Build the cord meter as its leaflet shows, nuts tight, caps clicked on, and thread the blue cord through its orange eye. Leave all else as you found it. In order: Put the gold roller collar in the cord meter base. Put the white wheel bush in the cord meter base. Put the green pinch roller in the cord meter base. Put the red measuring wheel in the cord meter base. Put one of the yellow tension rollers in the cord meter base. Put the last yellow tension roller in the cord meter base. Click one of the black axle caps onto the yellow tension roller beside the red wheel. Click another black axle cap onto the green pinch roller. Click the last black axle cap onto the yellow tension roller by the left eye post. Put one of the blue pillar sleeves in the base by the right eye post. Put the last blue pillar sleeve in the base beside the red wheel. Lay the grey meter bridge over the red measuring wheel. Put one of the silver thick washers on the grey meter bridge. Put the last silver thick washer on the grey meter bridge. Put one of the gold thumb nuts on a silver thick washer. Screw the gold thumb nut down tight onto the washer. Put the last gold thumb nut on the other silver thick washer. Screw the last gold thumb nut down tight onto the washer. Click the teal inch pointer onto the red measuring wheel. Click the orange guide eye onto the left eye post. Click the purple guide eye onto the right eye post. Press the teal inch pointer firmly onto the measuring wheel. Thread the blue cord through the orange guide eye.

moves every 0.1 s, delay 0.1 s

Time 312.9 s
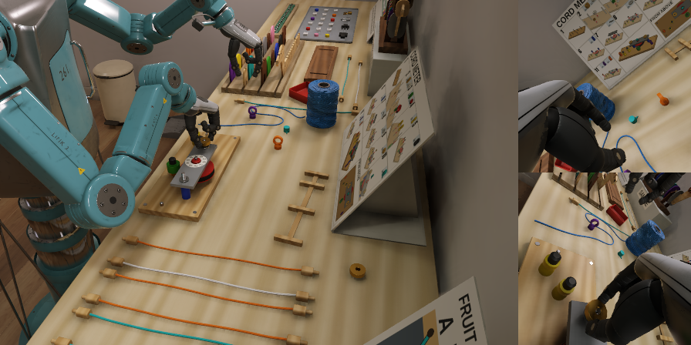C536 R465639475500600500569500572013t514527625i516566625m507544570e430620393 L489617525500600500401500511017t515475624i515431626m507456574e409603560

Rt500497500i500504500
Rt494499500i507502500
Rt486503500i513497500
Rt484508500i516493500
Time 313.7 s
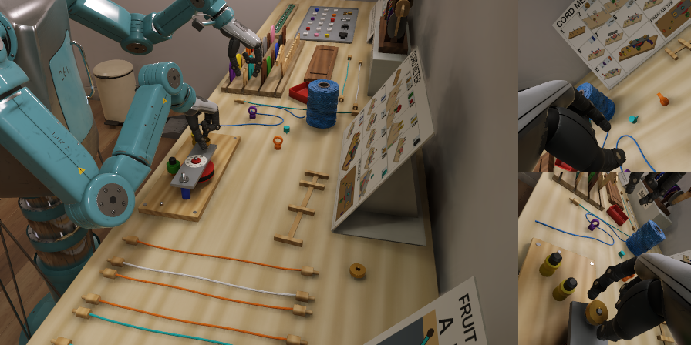C536 R464639475500600500569500572006t499532624i532561625m507544570e430620393 L489617526500600500401500511017t515475624i515431626m507456574e409603560

Rt510508500i494492498
Rt511507499
Rt512507499i494493497
R500501500t511508498i493493496
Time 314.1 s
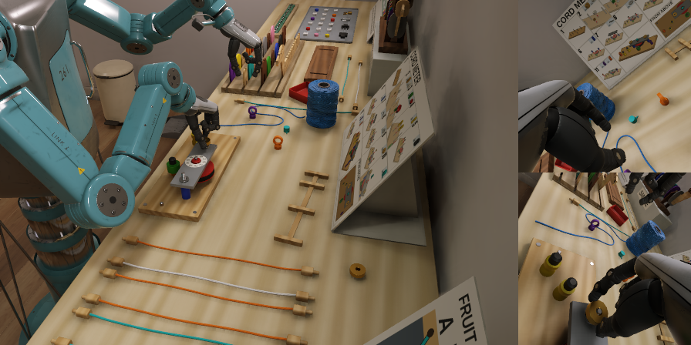C536 R464639475500600500569500572004t500533625i529559625m507544570e430620393 L489617526500600500401500511017t515475624i515431626m507456574e409603560

Rt512509497i493493496
Rt512510497i493492496
Rt512510497i494491497
Rt510511497i494490497
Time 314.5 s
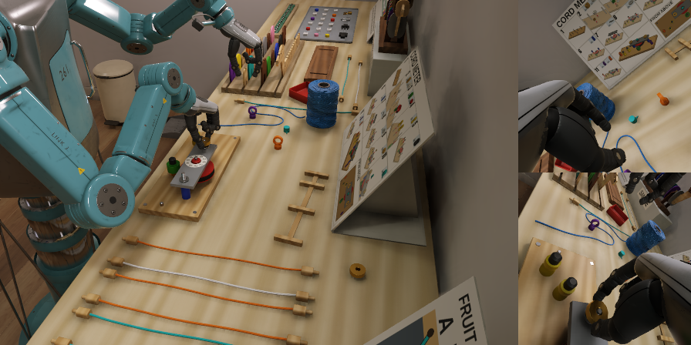C536 R464639475500600500569500572009t507530625i523563625m507544570e430620393 L489617526500600500401500511017t515475624i515431626m507456574e409603560

Rt509512496
Rt503499499i497501500
Rt501496500i499504500
Rt500495500i499505500
